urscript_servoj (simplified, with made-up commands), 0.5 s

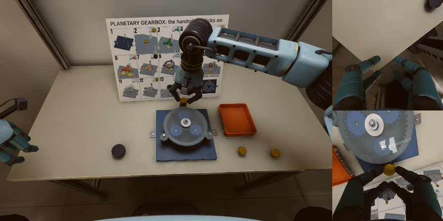R joints 86 28 -89 92 -94 89 171, 488 -79 95, 0 0 -100, 30 95 0, 24, tips 17 -17 130, 19 23 131, -19 9 129, -19 -6 129. L joints 117 109 -110 139 -91 100 -99, 289 371 134, 0 0 -100, -65 -76 0, 28, tips 19 22 131, 19 -23 131, -19 -22 131, -19 21 131. Torso joints 700. Base. Head -1 56. Camera 125 0 538, 56 -1 -83, -2 -100 0
right: servoj([1.5014, 0.4935, -1.5483, 1.6038, -1.6336, 1.5557, 2.9846])
right: rq_move(201)
right: set_thumb([0.017, -0.017, 0.130])
right: set_index([0.019, 0.023, 0.131])
right: set_middle([-0.019, 0.009, 0.129])
right: set_ring([-0.019, -0.006, 0.129])
left: servoj([2.0461, 1.9022, -1.9140, 2.4344, -1.5846, 1.7530, -1.7258])
left: rq_move(191)
left: set_thumb([0.019, 0.022, 0.131])
left: set_index([0.019, -0.023, 0.131])
left: set_middle([-0.019, -0.022, 0.131])
left: set_ring([-0.019, 0.021, 0.131])
set_torso([0.700])
set_base([0.000, 0.000, 0.0000])
set_head([-0.0223, 0.9697])

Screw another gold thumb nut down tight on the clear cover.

right: servoj([1.5692, 0.5702, -1.4931, 1.7016, -1.5621, 1.6417, 2.9846])
right: rq_move(168)
right: set_thumb([0.018, -0.026, 0.131])
right: set_index([0.019, 0.027, 0.131])
right: set_middle([-0.019, 0.026, 0.131])
right: set_ring([-0.019, -0.026, 0.131])
left: servoj([2.0461, 1.9005, -1.9143, 2.4342, -1.5843, 1.7528, -1.7244])
left: rq_move(190)
left: set_ring([-0.019, 0.022, 0.131])
set_base([0.000, 0.000, -0.0003])
